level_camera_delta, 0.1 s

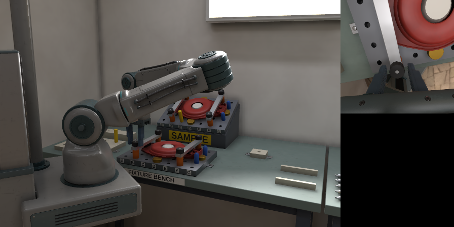R -129 371 1197, 1 100 0, 84 0 -54, 38. Base. Camera 455, 0 22 98, 100 0 0

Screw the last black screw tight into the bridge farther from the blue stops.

R500500500500500500462 B500500500
